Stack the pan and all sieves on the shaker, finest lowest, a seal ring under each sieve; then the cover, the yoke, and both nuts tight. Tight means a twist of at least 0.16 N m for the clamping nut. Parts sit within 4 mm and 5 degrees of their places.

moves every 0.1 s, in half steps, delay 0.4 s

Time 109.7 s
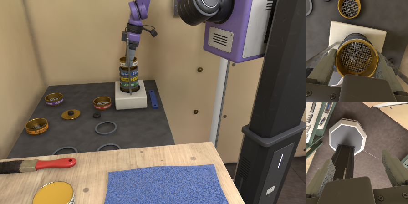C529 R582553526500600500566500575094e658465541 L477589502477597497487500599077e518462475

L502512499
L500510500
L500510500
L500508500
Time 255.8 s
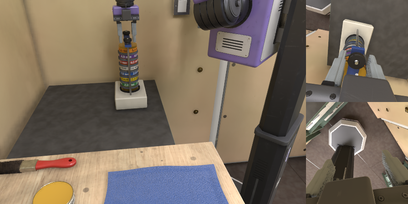C529 R559553516500600500537500593094e625465556 L479562486501600500401501484042e527456441

L499498498500508500500
L499498498498548501500
L499498498499596503500e462500463
L499500498499636503500
L499500498500654500500
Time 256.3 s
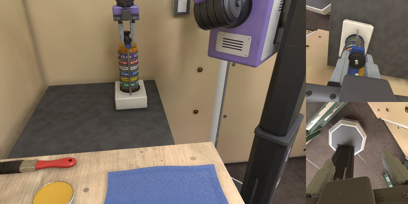C529 R559553516500600500537500593094e625465556 L479562486501600500401501485031e527455441

L499500498500660500500e430516431
L497500499499662498500
L497500499499662498500
L497500499499660498500e424536434
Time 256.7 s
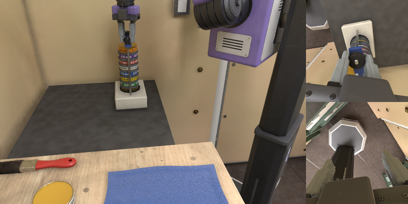C529 R559553516500600500537500593094e625465556 L479562486500600499410500544031e520456434

L497500499499660498500
L497500499499660498500
L497500499499662498500e429556443
L497500499499662498500
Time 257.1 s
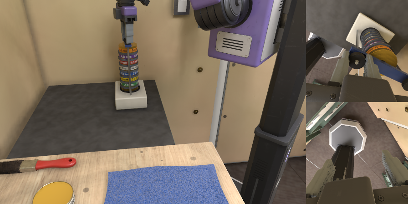C529 R559553516500600500537500593094e625465556 L479562486499600499477500597031e509459424

L497500499499660498500e435564451
L497500499499660498500
L498500501499660498500e447564463
L498500501500662500500
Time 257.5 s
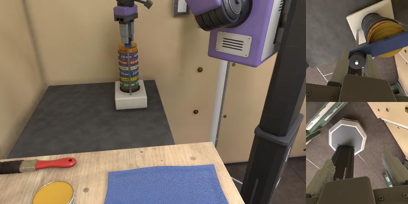C529 R559553516500600500537500593094e625465556 L479562486499600500561501579031e498467414

L498500501500662500500e458564471
L498500501499660498500
L498500501499660498500
L498500501499660498500e472554482
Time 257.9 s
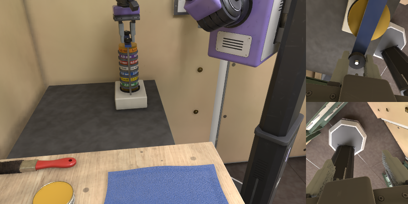C529 R559553516500600500537500593094e625465556 L479562486500600499600500504031e490477408

L498500501499662498500
L498500501499662498500
L497500499499662498500e480546490
L499500498500662500500
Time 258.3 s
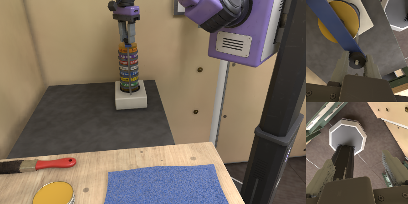C529 R559553516500600500537500593094e625465556 L479562486500600500566500425031e484486405

L499500498500662500500
L499500498500662500500e486540498
L499500498498662501500
L499500498498662501500
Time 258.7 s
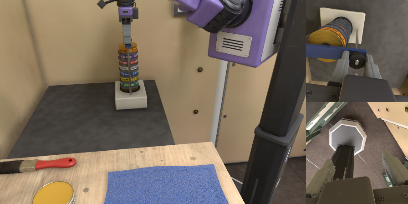C529 R559553516500600500537500593094e625465556 L479562486500600500484500401031e481494403

L497500499498662501500e488536499
L497500499497654499500
L497500499497612499500
L497500499500564500511
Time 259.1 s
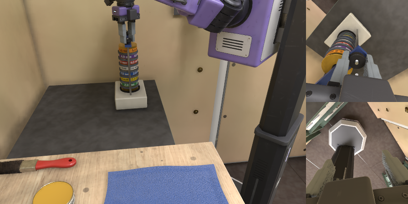C529 R559553516500600500537500593094e625465556 L479562486500600500414500450031e479499402

L497500499500526500500
hold
hold
L505500502500492500500
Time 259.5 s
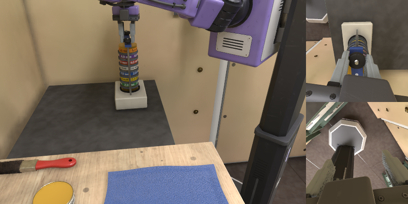C529 R559553516500600500537500593094e625465556 L479562486499600500401499516041e478504402

L505500502500452500500
L503500501500408500500
L500500500500370500500e506476504
L499498498500354500500
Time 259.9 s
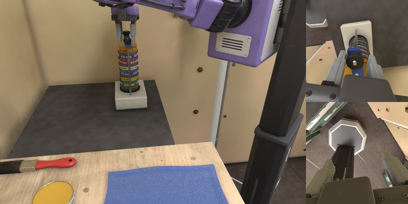C529 R559553516500600500537500593094e624465556 L479563485500600500402500519042e478504402

L500498500500348500500
L500498500500348500500
L500500500501346502500e512466506
L500500500501346502500
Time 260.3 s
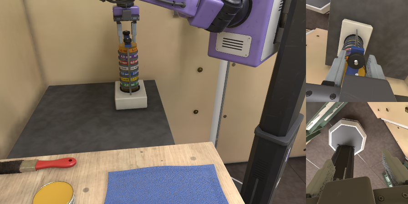C529 R559553516500600500537500593094e625465556 L479563486500600500407500462042e478500402

L500500500501346502500
L500500500500348500500e517462508
L500498500500348500500
L500498500500346500500
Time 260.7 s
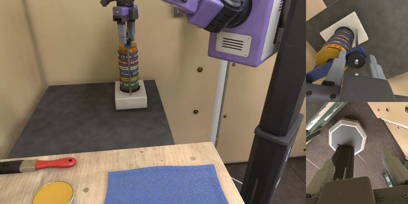C529 R559553516500600500537500593094e625465556 L479563486500600500466500406042e480495403

L500498500501346502500e521456512
L500500500500346500500
L502500499500348500500
L500500500500348500500e532448520
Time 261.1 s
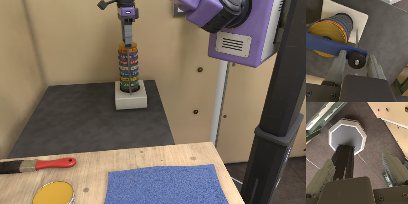C529 R559553516500600500537500593094e625465556 L479563486500600500547500412042e483488404

L500498500501346502500
L500498500501346502500
L500498500501346502500e545442530
L500500500500348500500
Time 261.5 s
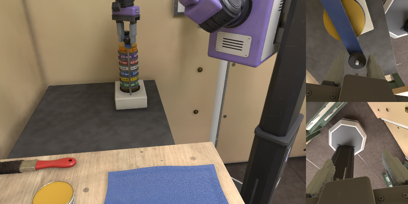C529 R559553516500600500537500593094e625465556 L479563486500600500597500476042e487480407

L500500500500348500500
L499500498500348500500e556446544
L500498500501346502500
L500498500501346502500e561454549
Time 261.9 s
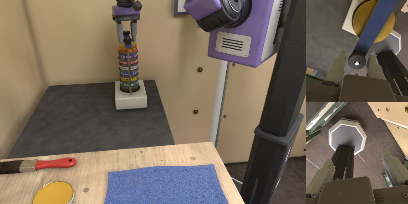C529 R559553516500600500537500593094e625465556 L479563486499600500582501557042e494471412

L500498500501346502500
L500500500503348501500
L500500500503348501500e567468557
L500500500501348502500
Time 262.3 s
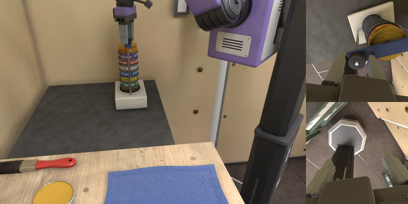C529 R559553516500600500537500593094e625465556 L479563486500600499512501599042e504463420

L500498500500348500500
L500498500500348500500e565486562
L500500500501348502500
L500500500501354502500e572498568
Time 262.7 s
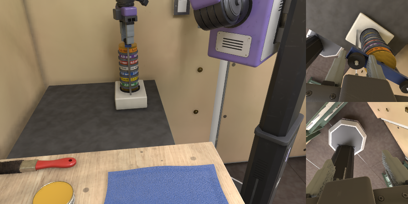C529 R559553516500600500537500593094e625465556 L479563486500600500434500576042e514457429

L499500498501394502500
L500498500500440500500
L500498500500478500500
hold
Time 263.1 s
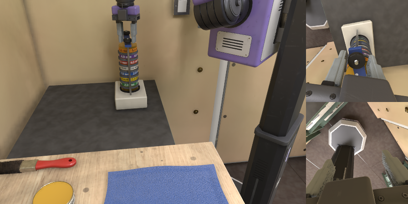C529 R559553516500600500537500593094e624465556 L479563486500600499400500502042e525455439

hold
hold
hold
L500500500500500500500
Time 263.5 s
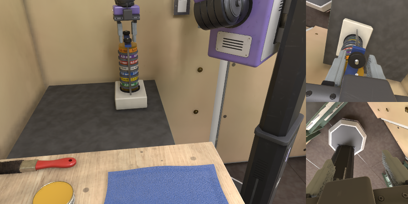C529 R559553516500600500537500593094e625465556 L479562486500600499403500476042e529456443

L500502500500500500478
hold
hold
hold
L498500501500508500500
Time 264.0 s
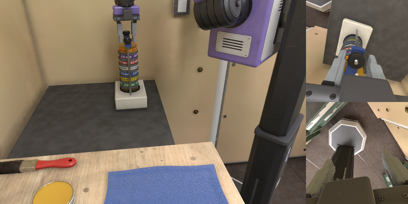C529 R559553516500600500537500593094e625465556 L479562486500600499403500476042e529456443

L500500500500548500500
L500502500502596499500
L500502500502636499500
L500502500502654499500
L500502500502660499500
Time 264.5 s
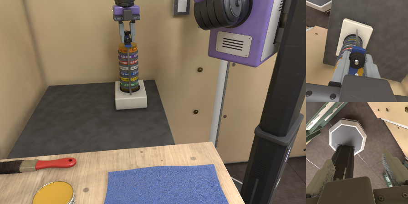C529 R559553516500600500537500593094e625465556 L479562486500600499403500478029e529456442

L500502500499662498500e425516431
L500502500499662498500
L500502500499662498500
L500502500499660498500e424538432
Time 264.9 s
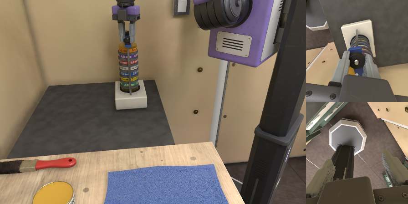C529 R559553516500600500537500593094e625465556 L479562486499600500411500546029e521456434

L498502501499660498500
L498502501499660498500
L498502501500662500500e429556443
L498502501500662500500
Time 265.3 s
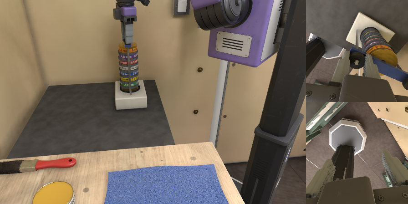C529 R559553516500600500537500593094e625465556 L479562486499600500479500598029e509459424

L498502501500662500500
L498502501500660500500e443564459
L498502501500660500500
L498502501500660500500
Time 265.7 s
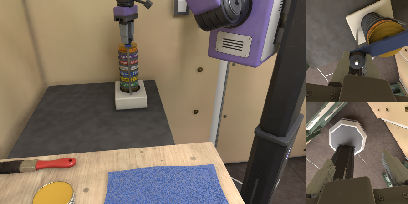C529 R559553516500600500537500593094e625465556 L479563486500600500562500578029e498468414

L497502499500662500500e458562471
L497502499500662500500
L497502499500662500500e466560479
L498502501501662502500
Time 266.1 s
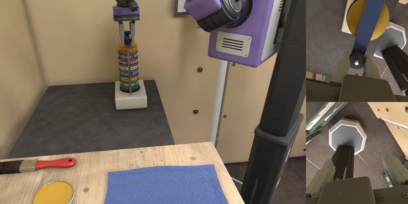C529 R559553516500600500537500593094e625465556 L479563486500600500600500502029e490477408

L498502501501662502500
L498502501501662502500e477550489
L498502501501660502500
L498502501501660502500
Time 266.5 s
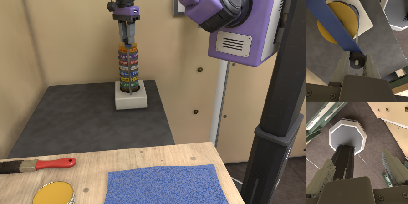C529 R559553516500600500537500593094e625465556 L479563486501600500564500424029e484486404

L497502499501660502500e484544494
L497502499501662502500
L497502499500662500500
L498502501500662500500
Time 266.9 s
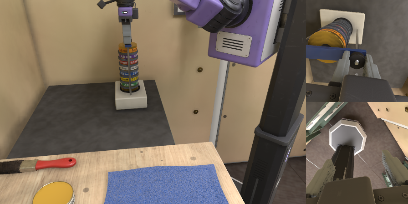C529 R559553516500600500537500593094e625465556 L479563486500600500482500402029e481493403

L498502501501654502500e489536496
L498502501501612502500
L498502501500566500513
hold
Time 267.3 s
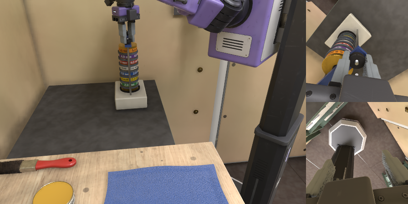C529 R559553516500600500537500593094e625465556 L479563486500600500413500451029e479499402

hold
hold
L502500499500492500500
L502498499500452500500
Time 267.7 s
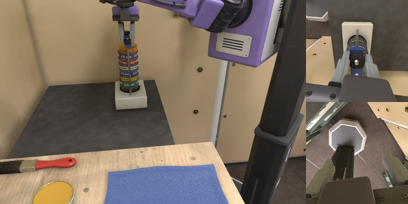C529 R559553516500600500537500593094e625465556 L479563486500600500400500509042e478503402

L502500499500408500500
L500500500500370500500e507474501
L500500500500354500500
L500498500500348500500
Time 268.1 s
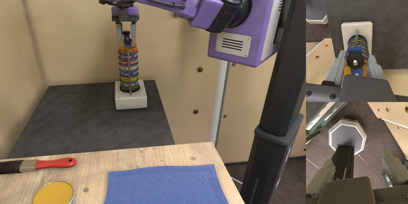C529 R559553516500600500537500593094e625465556 L479563486500600500400500509042e478502402

L500498500501346502500e512466503
L500498500500346500500
L500500500500346500500
L500500500500348500500e515462508
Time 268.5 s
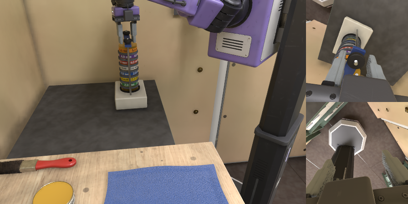C529 R559553516500600500537500593094e625465556 L479563486500600500416500445042e479498402

L500500500500348500500
L502500499500348500500
L500498500500346500500e524452513
L500498500500346500500
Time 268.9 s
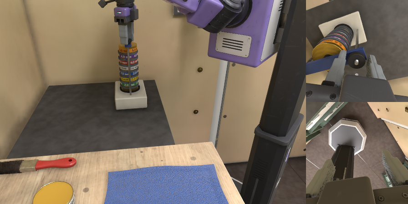C529 R559553516500600500537500593094e625465556 L479563486500600500485500401042e482492403

L500498500500346500500e528450518
L500500500500346500500
L500500500500346500500
L500500500500348500500e540444528
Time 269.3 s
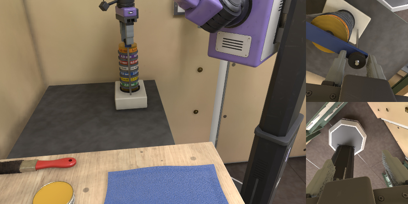C529 R559553516500600500537500593094e625465556 L479563486500600500563500423042e485485405

L500498500500348500500
L500498500500348500500
L500498500502346499500e552444540
L500500500502346499500
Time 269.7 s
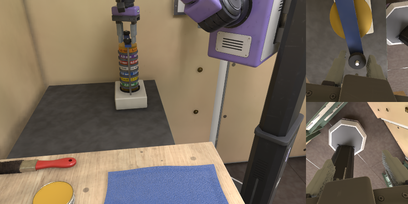C529 R559553516500600500537500593094e625465556 L479563486500600500600500496042e491476409

L500500500502346499500e557452546
L500500500500348500500
L500498500500348500500e563460554
L500498500500348500500
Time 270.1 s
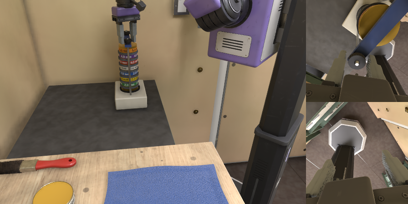C529 R559553516500600500537500593094e625465556 L479563486500600500570500571042e499467415

L500498500500346500500
L500500500500346500500e567474561
L500500500500348500500
L500500500500348500500
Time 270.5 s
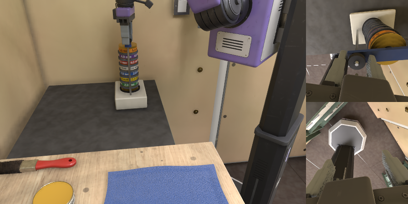C529 R559553516500600500537500593094e625465556 L479563486500600500493500600042e509460424

L500500500500348500500
L500500500500348500500e563496559
L500498500501356502500
L500498500501394502500
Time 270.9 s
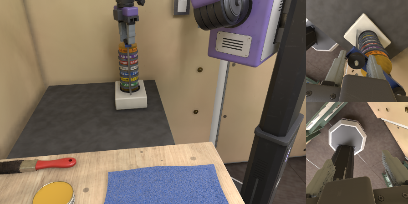C529 R559553516500600500537500593094e625465556 L479563486500600500421500561042e520456434

hold
L499500498500476500500
hold
hold
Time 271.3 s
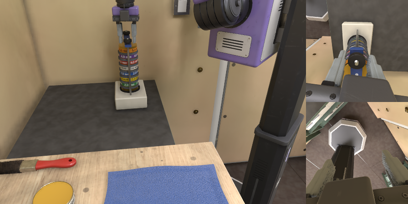C529 R559553516500600500537500593094e625465556 L479563486500600500401500484042e529456443

hold
hold
L500500500500500500478
hold
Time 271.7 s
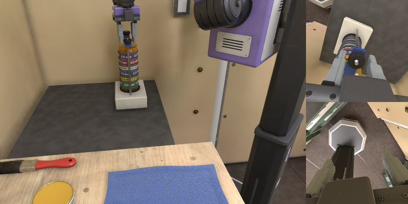C529 R559553516500600500537500593094e625465556 L479563486500600500406500467042e530456444

hold
hold
L497500499500508500500
L497500499500548500500
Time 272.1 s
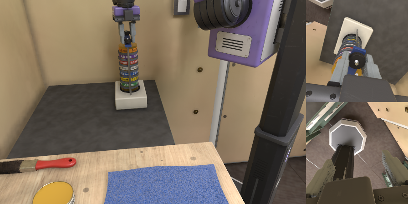C529 R559553516500600500537500593094e625465556 L479563486500600500406500467031e530456444

L497500499500594500500
L497500499500630500500e443498445
L497500499500646500500
L497500499500652500500
L497500499500654500500e432514435
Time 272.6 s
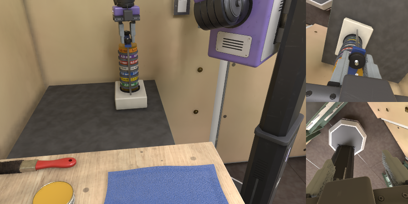C529 R559553516500600500537500593094e625465556 L479563486500600500401500486031e528456442

L497500499500654500500
L497500499500654500500
L497500499499654498500e427532435
L497500499499654498500
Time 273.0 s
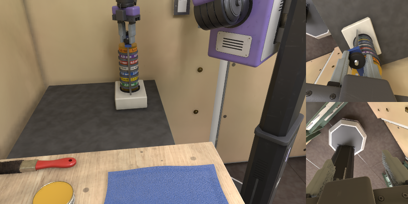C529 R559553516500600500537500593094e625465556 L479563486500600500416500553031e521456435

L497500499499654498500
L497500499499652498500e431550444
L497500499500652500500
L497500499500652500500
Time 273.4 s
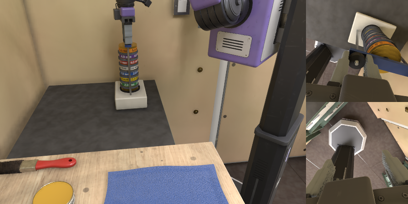C529 R559553516500600500537500593094e625465556 L479563486500600500495500600031e507460422

L497500499500654500500e441560455
L497502499500654500500
L497502499500654500500
L497502499500654500500e457560470
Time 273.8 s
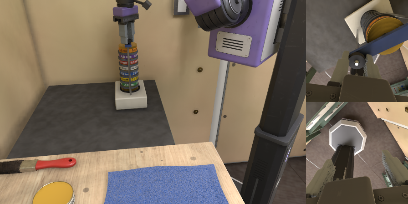C529 R559553516500600500537500593094e625465556 L479563486500600500571500571031e497468414

L497502499500654500500
L497502499500654500500
L497502499500654500500e468556480
L497502499500654500500
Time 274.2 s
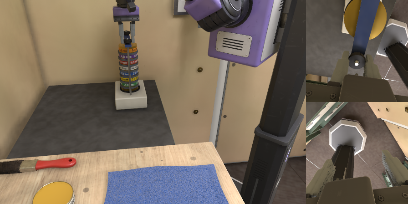C529 R559553516500600500537500593094e625465556 L479563486500600500600500494031e489477408

L497502499500654500500
L497502499500650500500e479548488
L497502499500628500500
L497500499500604500500
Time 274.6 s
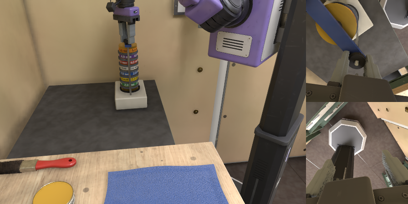C529 R559553516500600500537500593094e625465556 L479563486500600500562500421031e484486405

L497500499500584500500
L497500499500574500500
L497500499500570500500
L497500499500570500500
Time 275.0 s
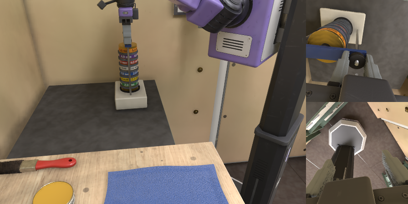C529 R559553516500600500537500593094e625465556 L479563486500600500493500400031e481493403

L497500499500570500500e492520497
L497500499500570500500
L499500498500570500500
L501500497500568500500
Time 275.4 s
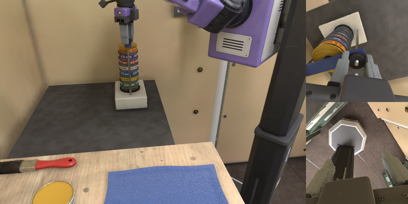C529 R559553516500600500537500593094e625465556 L479563486500600500455500411031e480495402

L502500495500550500500
hold
hold
hold
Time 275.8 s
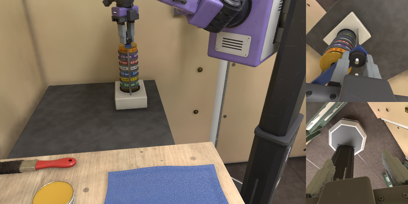C529 R559554516500600500537500593094e625465556 L479563486500600500425500434030e479498402

hold
L498500496500500500500
hold
hold
